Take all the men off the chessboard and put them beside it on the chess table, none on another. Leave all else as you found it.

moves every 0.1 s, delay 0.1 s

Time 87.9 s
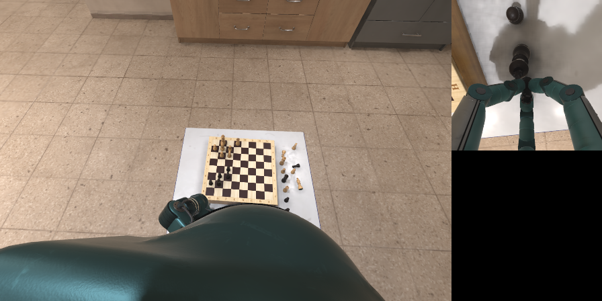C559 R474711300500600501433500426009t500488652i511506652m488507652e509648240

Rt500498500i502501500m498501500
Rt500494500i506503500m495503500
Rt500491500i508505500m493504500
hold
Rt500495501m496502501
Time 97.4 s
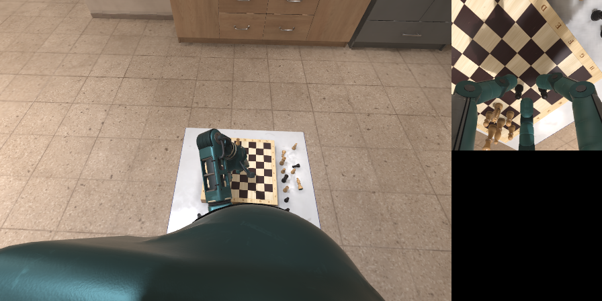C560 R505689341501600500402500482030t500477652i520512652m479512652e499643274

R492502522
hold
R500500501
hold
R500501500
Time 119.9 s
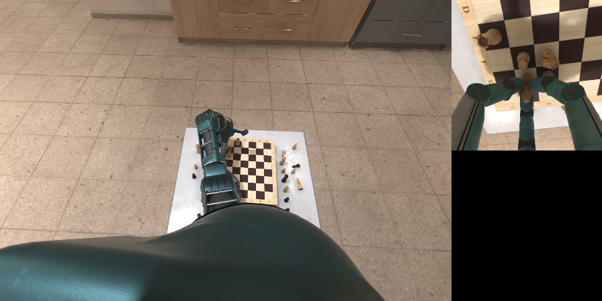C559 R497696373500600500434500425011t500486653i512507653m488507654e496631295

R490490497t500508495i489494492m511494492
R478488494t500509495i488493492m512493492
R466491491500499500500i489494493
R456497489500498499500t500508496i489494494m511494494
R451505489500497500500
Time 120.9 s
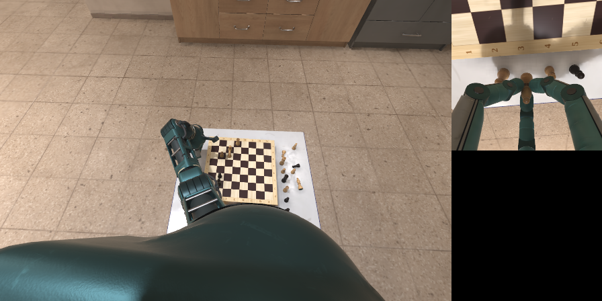C559 R467703366501600500438500422009t500487651i511506651m489506652e482628295

R501515500
hold
hold
R500503499
hold
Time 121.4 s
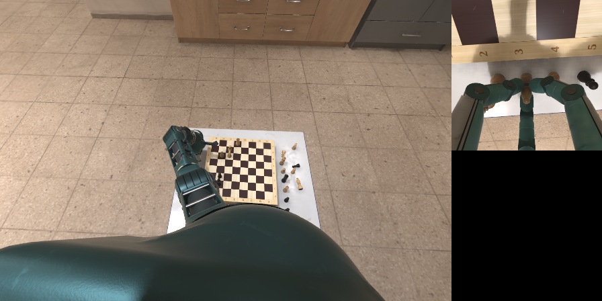C559 R467709366500600500439500421009t500487651i511506651m489506652e481627296

hold
R500500500
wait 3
Rt500507497i491495495m510494495
Rt500503499i496498498m504498498
Rt500499500i501500500m499500500
R500501500
Rt500498500i501501500m499501500
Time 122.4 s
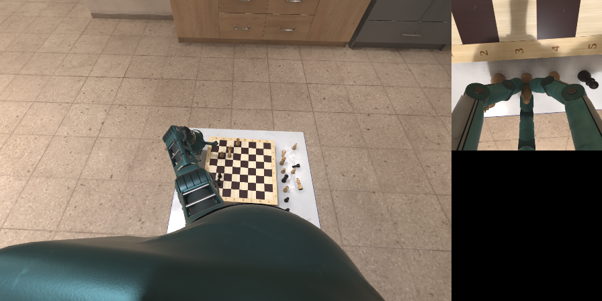C559 R467708366500600500439500421011t500486652i512507652m488507652e481627296

Rt500498500i502501500m498501500
Rt500495500i504503500m496503500
Rt500493500i507504500m493504500
hold
Ri504502501
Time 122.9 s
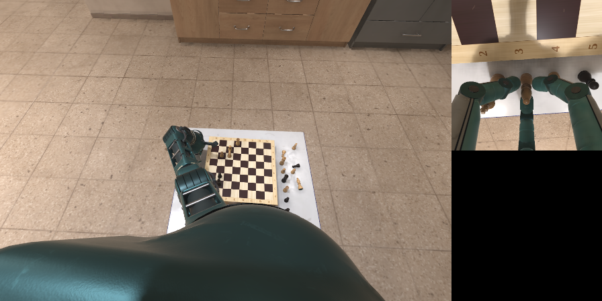C559 R467709366500600500439500421024t500479652i517510652m483510652e481627296

R500499500t500499501
R500491500
R501481499
R506475499500506500500
R513473499500513500500
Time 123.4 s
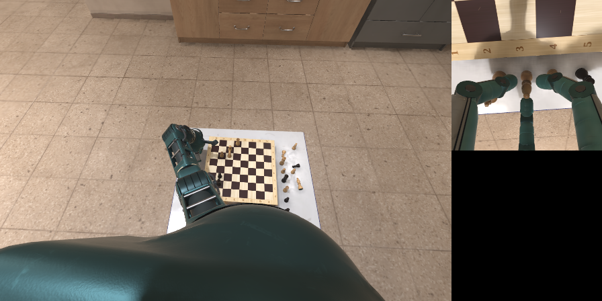C559 R467703366500600500438500421029t500477653i520511653m480511652e483629293

R520476499500517500500
R526481499500518500500
R530485498499518499500
R531486499499518499500
R532487499500518500500
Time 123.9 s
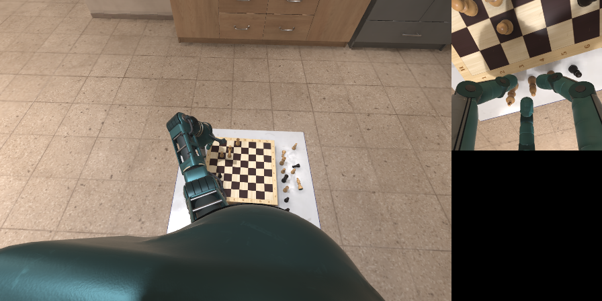C559 R479693365500600500417500444029t500477653i520511653m480511652e488631293

R532489499500518500500
R533491498500517500500
R534492499500517499500
R534495499499512499500
R533496499
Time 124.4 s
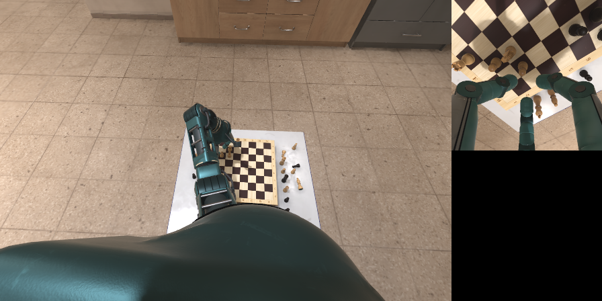C559 R497688365500600501404500473029t500477653i520511653m480511652e494631295

R523498499
R510499499500500500500
hold
hold
R499523500
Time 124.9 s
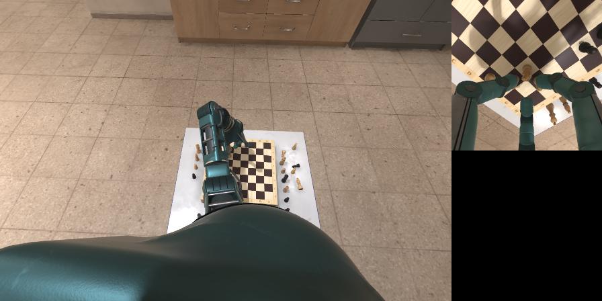C559 R505687364500600500403500475029t500477653i520511653m480511652e497632295

R499543499
R499539498
R499520500
R500506501
R500501500
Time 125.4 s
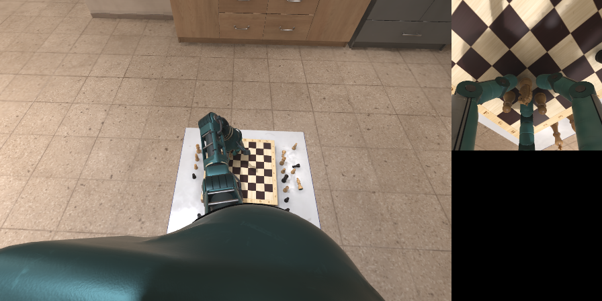C559 R504701364500600500403500474029t500477653i520511653m480511652e497631296

hold
hold
Rt500506500i495497500m504498500
hold
Rt500506500i495497500
Rt500506499i495497499m504498500
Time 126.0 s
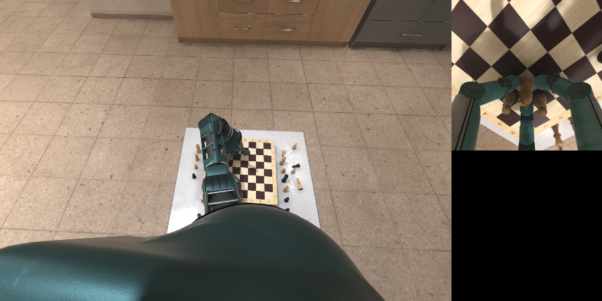C559 R504701364500600500403500474021t500482653i516509653m483510652e497631295

Rt500506500i495497500m504498501
Rt500505500i495497500m504498500
Rt500505500i496498500m505497500
Rt500502499i498499499m503498499
Rt500505497i493496496m508496496
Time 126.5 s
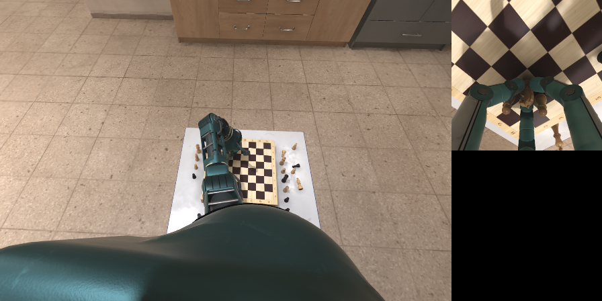C559 R504701364500600500403500474010t500489653i511507653m487508654e497631295

Rt500509495i488493493m512493493
R500497500t500510495i487493492m513493492
R501490500
R497482498500499500500
R491475495500498500500
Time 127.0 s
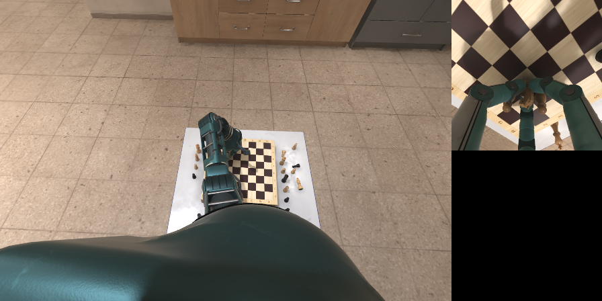C559 R504698364500600500403500474008t500489652i510506652m488507652e497632294

R480478490500496500500
R467488485500495500500
R458500482499494500500
R456506483499493500500
R457509484500493500500
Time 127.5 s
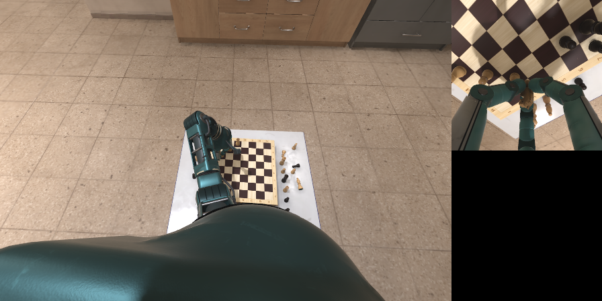C559 R489692357500600500406500466008t500489652i510506652m488507652e490635288

R457510484500494500500
R457512484500494501500
R459515484500493501500
R461518485500493500500
R461521485499493500500
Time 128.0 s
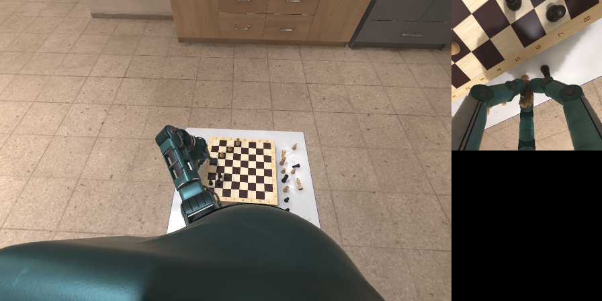C559 R467698349500600500411501455008t500489652i510506652m488507652e482636283

R467525488500494501500
R479530493500496501500
R490528496
R496518499500499501500
R499510499
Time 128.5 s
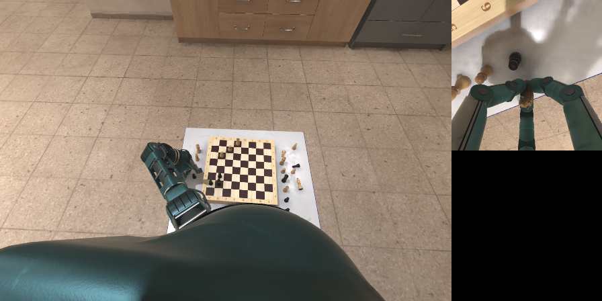C559 R455712344500600500414500449008t500489652i510506652m488507652e476633284

hold
hold
R501501500t500507496i492495495m509494495
Rt500502499i497498499m503498499
Rt500499500i501500500m499500500
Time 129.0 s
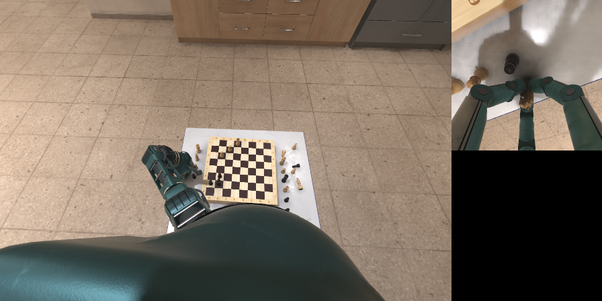C559 R455713344500600500414500448008t500489652i510506652m488507652e476633285

Rt500499500
Rt500498500i502501500m499501500
Rt500497500i502501500m498501500
Rt500493500i505503500m495503500
Rt500490500i509505500m491505499
Ri507504500
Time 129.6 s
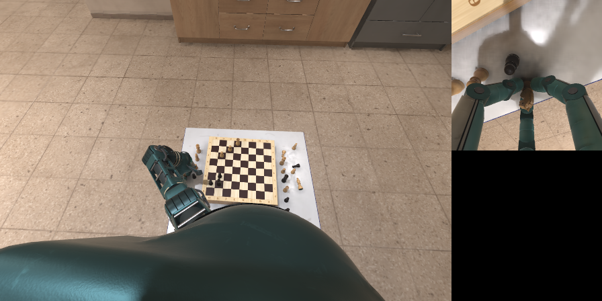C559 R455713344500600500414500448019t500483652i514508652m483510653e476633285

Rm498501500
R500498501
R500490501
R500479500
R499465499500502500500
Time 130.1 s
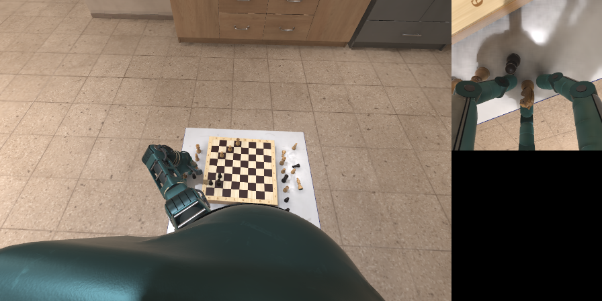C560 R455710345500600500414500448030t500477652i520512652m480512653e477634283

R501456500500504499500
R509454505500507499500
R519461510499509500500
R532474516499511500500
R541486520500511500500
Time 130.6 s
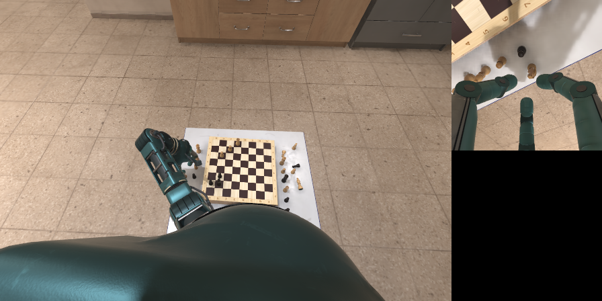C559 R460690347500600500409500458030t500477652i520512652m480512653e480634285

R546494522500511500500
R546498523500510500500
R547501524500508499500
R546502524500506499500
R541503521
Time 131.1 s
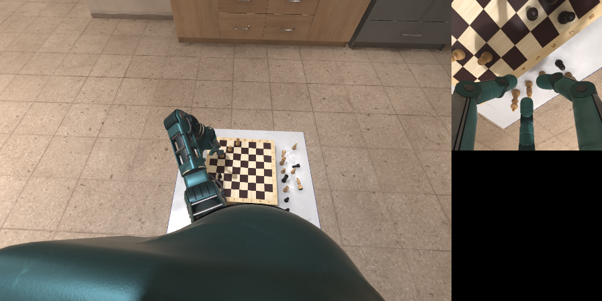C559 R484688359500600500403500474030t500477652i520512652m480512653e489631293

R534505516
R520503509
R507501503
hold
hold
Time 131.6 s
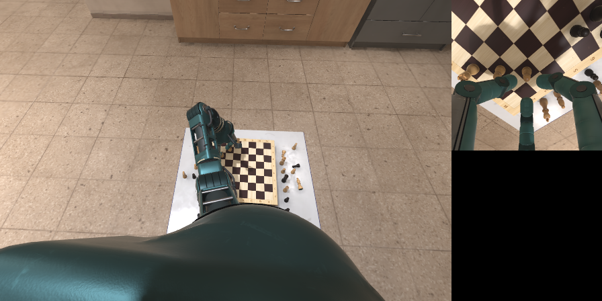C559 R496689365500600500403500476030t500477652i520512652m480512653e493630296

R500516500
R500531501
R500530500
R499517500
R500507499
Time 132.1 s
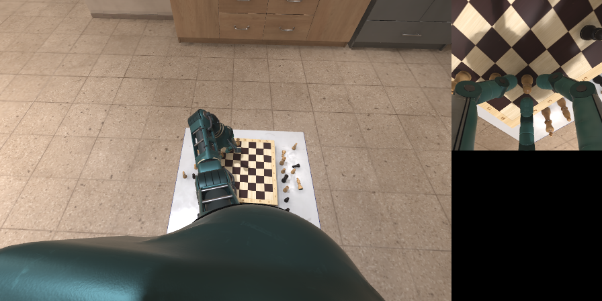C560 R496699365500600500403500476030t500477652i520512652m480512653e493629298

R500502500
hold
hold
Rt500502500i498499500m503499500
Rt500505500i496498500m504497500
